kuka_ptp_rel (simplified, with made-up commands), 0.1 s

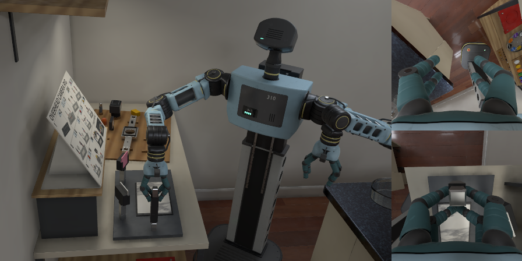R joints 64 36 -60 79 -114 84 -91, 601 -196 156, 22 14 -97, 59 -81 1, 19, tips 19 -17 130, 19 18 130, -19 5 126, -19 -5 126. L joints 82 79 -61 127 -78 107 -41, 361 301 300, 0 0 -100, 0 -100 0, 60, tips 19 38 131, 19 -38 131, -19 -37 131, -19 38 131. Torso joints 732. Base. Camera 1510 353 978, -81 -37 -46, -46 89 9

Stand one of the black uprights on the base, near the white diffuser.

R: PTP_REL {A1 -0.16, A2 0.08, A3 -0.05, A4 0.25, A5 -0.06, A6 -0.10, A7 0.17}
R: GRIP(4.1)
R: SET_middle({middle_x 0.0, middle_y 0.0, middle_z 1.0})
L: GRIP(60.3)
